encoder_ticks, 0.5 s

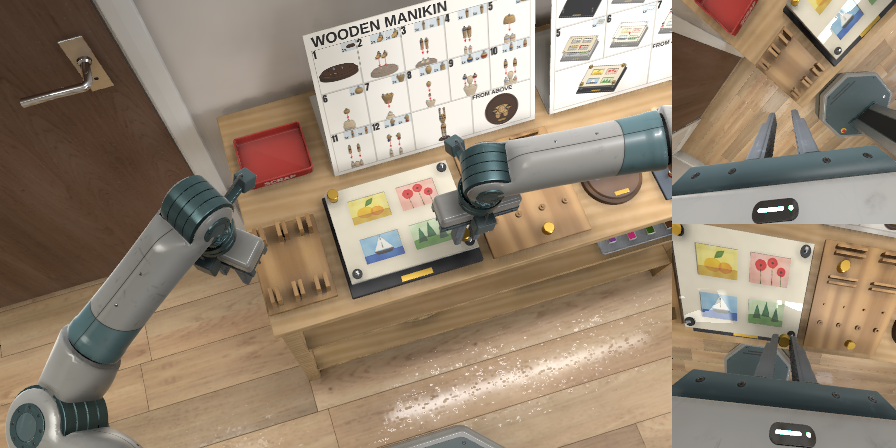R joints 98 32 -111 110 90 -72 76, 558 -140 94, 0 -1 -100, 0 -100 1, 21. L joints 71 43 -58 109 83 -112 21, 576 254 192, -1 0 -100, -64 -77 0, 29. Torso joints 665. Base. Camera 218 136 1233, 35 -5 -94, -28 -96 -5
3158,2416,788,3299,3075,1223,2918,21,2859,2536,1391,3288,2990,770,2286,29,665,0,0,2048

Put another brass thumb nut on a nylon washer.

3133,2213,825,3176,3100,1215,2997,0,2858,2537,1391,3289,2989,772,2287,29,666,0,0,2048
